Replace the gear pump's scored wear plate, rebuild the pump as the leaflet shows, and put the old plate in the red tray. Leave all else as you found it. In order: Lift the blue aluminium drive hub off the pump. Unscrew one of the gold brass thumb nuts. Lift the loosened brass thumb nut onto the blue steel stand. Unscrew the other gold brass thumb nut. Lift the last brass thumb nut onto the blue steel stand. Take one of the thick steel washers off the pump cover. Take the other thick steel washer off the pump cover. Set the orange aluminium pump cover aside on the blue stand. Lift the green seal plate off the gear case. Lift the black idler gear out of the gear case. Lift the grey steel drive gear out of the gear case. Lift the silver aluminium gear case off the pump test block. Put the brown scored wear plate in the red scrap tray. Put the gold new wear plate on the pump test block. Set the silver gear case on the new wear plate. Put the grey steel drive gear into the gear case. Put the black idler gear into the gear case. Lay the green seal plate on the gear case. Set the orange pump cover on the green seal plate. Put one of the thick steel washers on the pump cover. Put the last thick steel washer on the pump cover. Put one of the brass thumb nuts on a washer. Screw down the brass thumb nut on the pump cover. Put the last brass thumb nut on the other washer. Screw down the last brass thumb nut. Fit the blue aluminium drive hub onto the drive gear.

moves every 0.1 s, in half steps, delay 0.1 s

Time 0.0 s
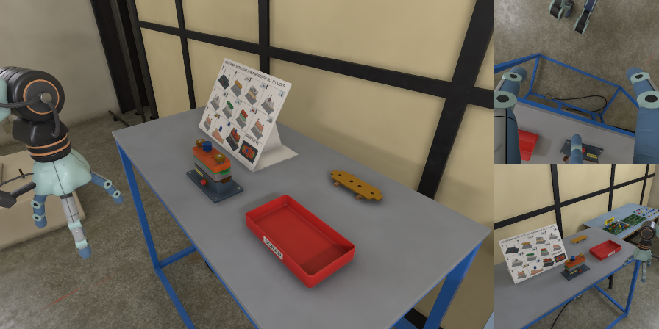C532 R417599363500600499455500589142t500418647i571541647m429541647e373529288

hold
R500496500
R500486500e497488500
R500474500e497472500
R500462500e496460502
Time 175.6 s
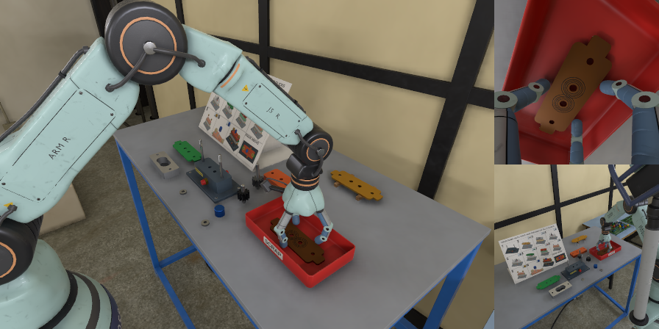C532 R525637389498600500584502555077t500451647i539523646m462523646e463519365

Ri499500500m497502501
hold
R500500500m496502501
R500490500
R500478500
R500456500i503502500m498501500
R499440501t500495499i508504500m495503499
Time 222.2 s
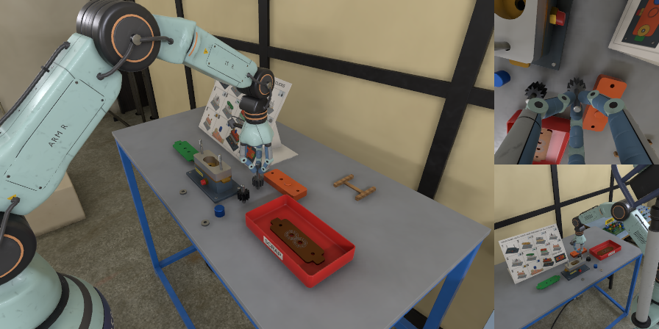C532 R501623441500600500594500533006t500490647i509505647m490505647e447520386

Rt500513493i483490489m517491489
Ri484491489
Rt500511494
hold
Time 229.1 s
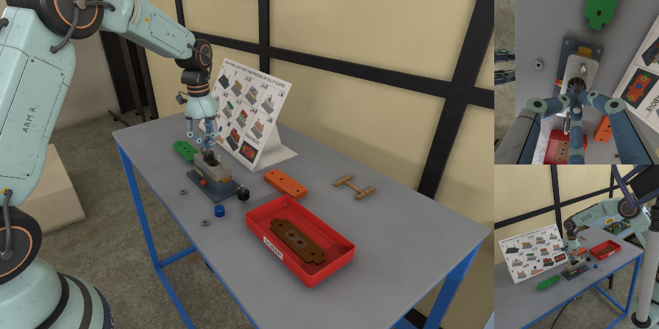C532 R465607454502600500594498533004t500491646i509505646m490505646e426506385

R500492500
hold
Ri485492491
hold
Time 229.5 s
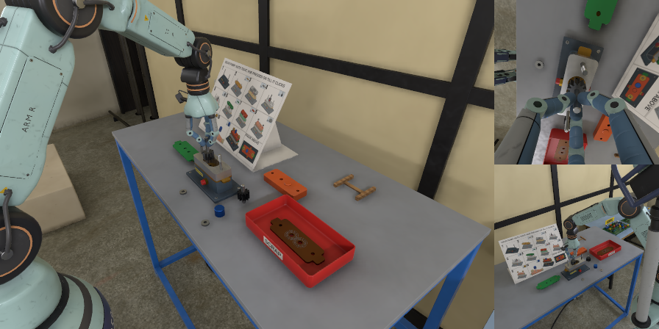C532 R465606454502600500594498533004t500491646i509505646m490505646e426506385

hold
R500502500
R500504500
R500504500
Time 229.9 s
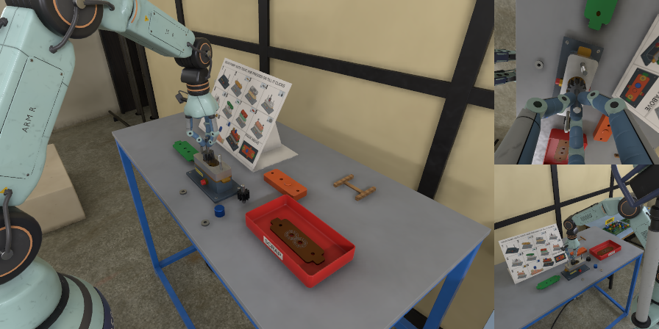C532 R465607454502600500594498533004t500491646i509505646m490505646e426506385

R500504500
hold
hold
hold
R499500499
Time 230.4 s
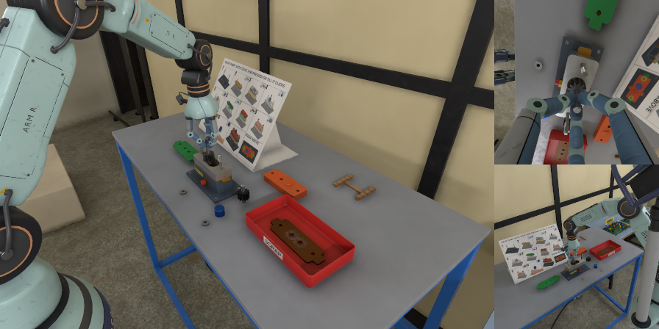C532 R465608454502600500594498533004t500491646i509505646m490505646e427507386

R499504499
hold
hold
hold
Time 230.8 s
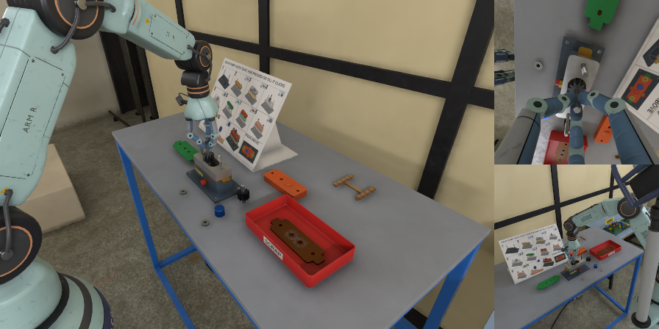C532 R465608454502600500594498533004t500491646i509505646m490505646e427507386

R500504500
R500510500
R501518501
R501520501
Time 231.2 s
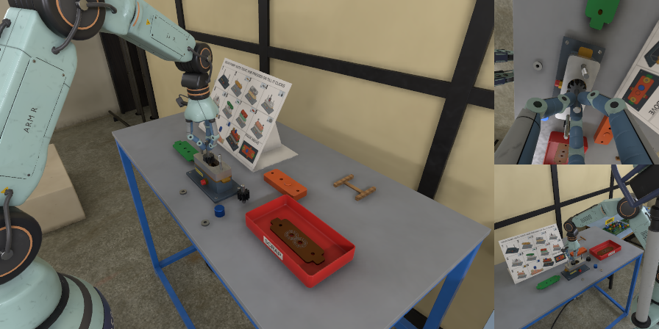C532 R465611454502600500594498533004t500491646i509505646m490505646e427507386

R500516500
R500510500
hold
R500500500
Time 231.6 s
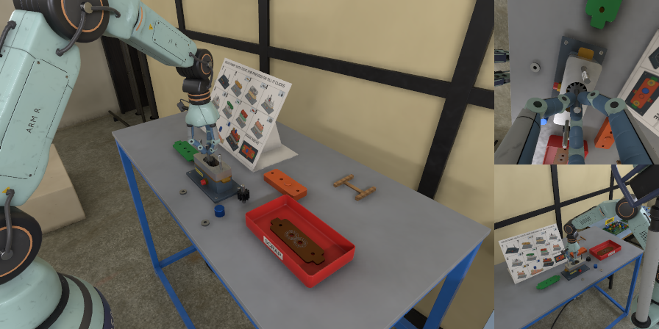C532 R465613454502600500594498533004t500491646i509505646m490505646e428508387

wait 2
R500500500t500506497i492496495m509496495
Rt500500499i499500500m501500500
Rt500498500i502501500m498501500
Rt500496500i503502500m497502500
Rt500494500i505503499m495503499
Rt500494500i505503500
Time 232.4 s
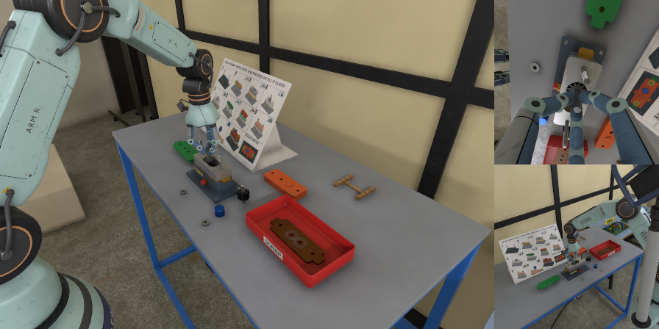C532 R465613454502600500594498533010t500487646i511507647m488507646e428508387

Ri503502500m497502500
Rm499501501
hold
hold
R500488500
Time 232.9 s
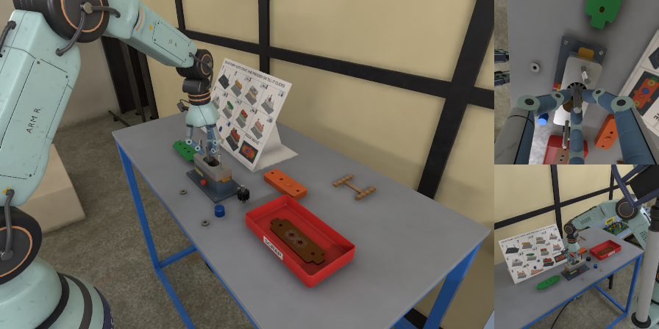C532 R465613454502600500594498533019t500482646i515509646m484509647e428508387

R500474500
R501454496
R510446487500498500500
R529460467500488500500
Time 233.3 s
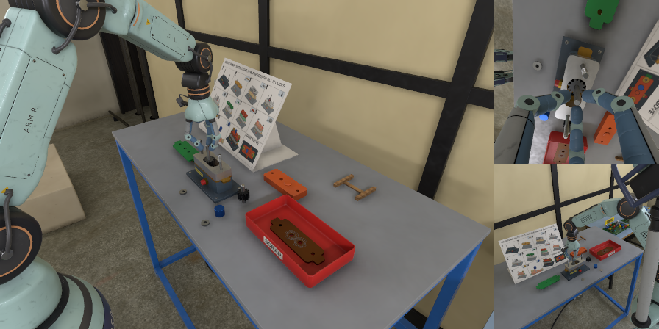C532 R465606454502600500594498533019t500482646i515509646m484509647e426505384

R550482445499478501500
R562496429499474501500
R566508425499472501500
R564526428499474501500
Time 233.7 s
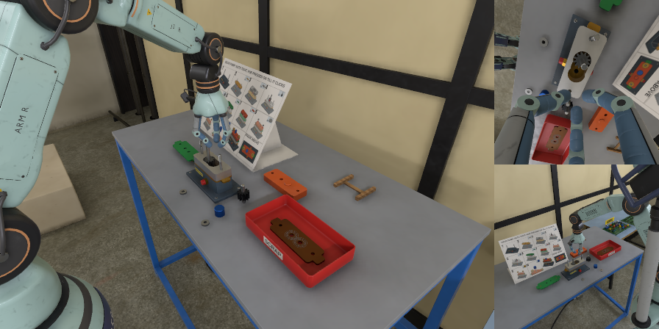C532 R474602444501600500589499545019t500482646i515509646m485509647e428503378

R558546437499476501500
R548556447499480501500
R541556454499482499500
R529544467499488499500
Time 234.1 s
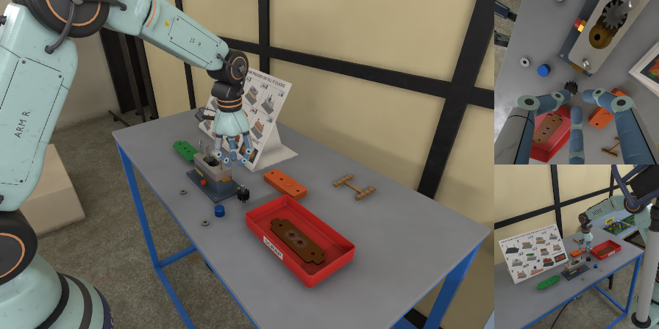C532 R488612429499600500579500562019t500482646i515509646m485509647e436505375

R518526481500492500500
R508512491
hold
hold
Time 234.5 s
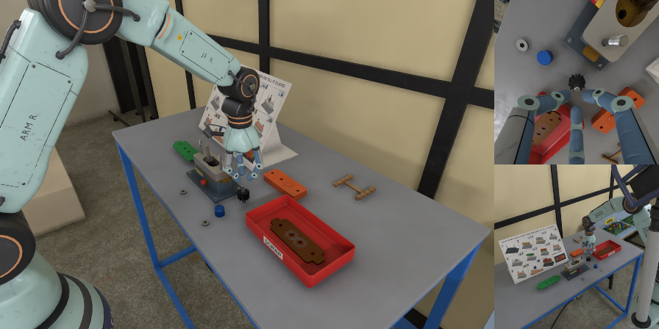C532 R491617425499600500575501566019t500482646i515509646m485509647e439507375

hold
R499510501
R497522503
R497534503
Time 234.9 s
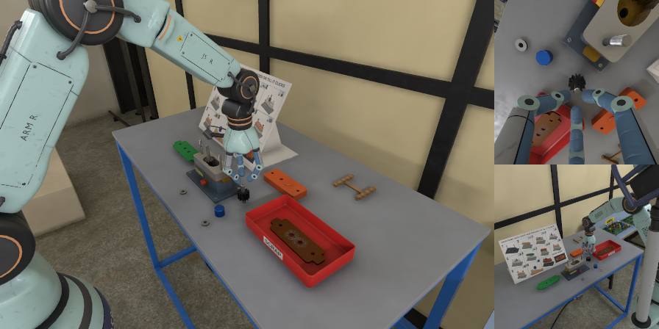C532 R491619425499600500575500566019t500482646i515509646m485509647e439507375

R497538503
R499536501
R500526500
R500514500
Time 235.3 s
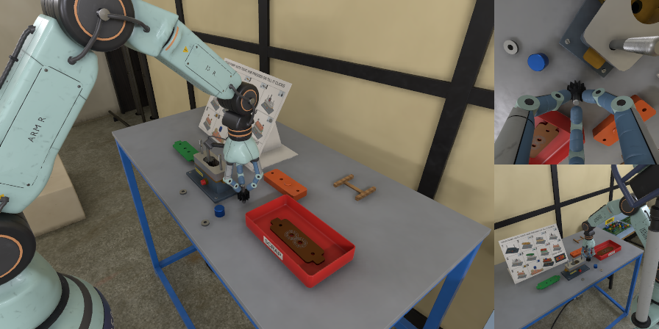C532 R491627425499600500575501566019t500482646i515509646m485509647e441510378

hold
R500500500
Rt500504501i496498501m505497500
hold
Rt500505500i496497500m505497500
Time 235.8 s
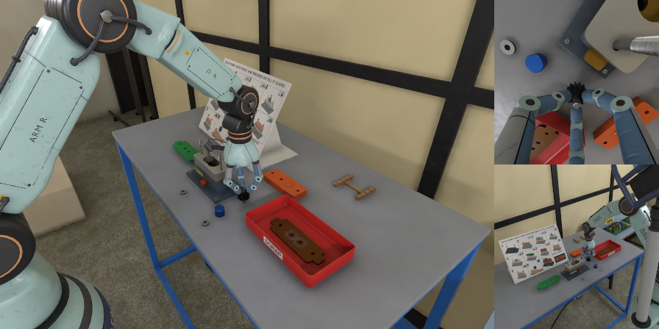C532 R491627425499600500575501566014t500485647i513508647m487507647e442510378

Rt500506499i494496499m505497499
Rt500506500m505497500
Rt500501500i497498500m501500500
Rt500504497i494496496m507496496
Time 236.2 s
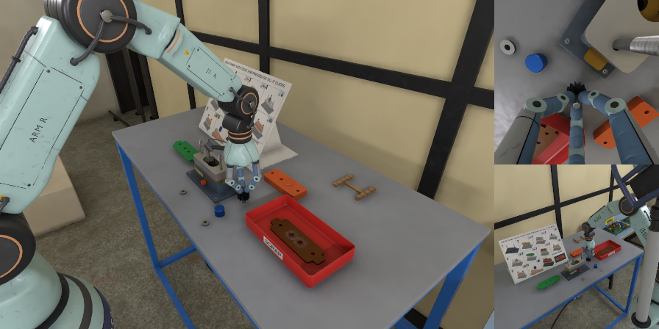C532 R491627425499600500575500566007t500489647i510506648m490506648e442510378

Rt500509494i487493491m513493491
Rt500513492i483490488m517490488
Rt500512493m516491489
Ri485491490m515491490
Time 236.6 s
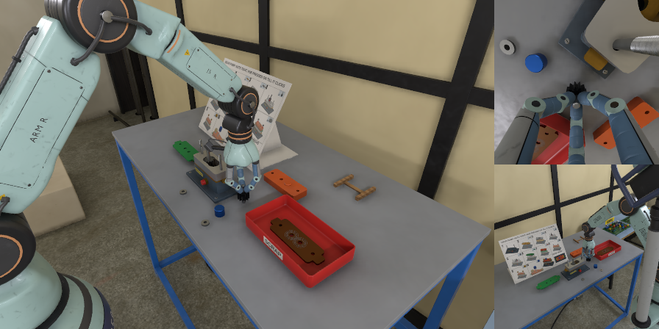C532 R491628425499600500575501566004t500489646i509505646m492505646e442510378

hold
hold
R500494500
R500488500
R500480500
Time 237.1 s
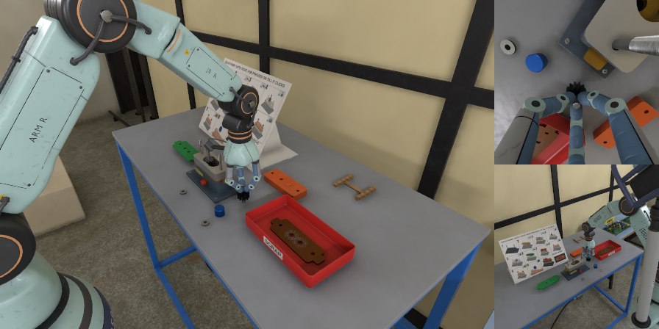C532 R491626425499600500575500566004t500489646i509505646m492505646e441510378

R500476500
R500478500
R500484500
R500490500
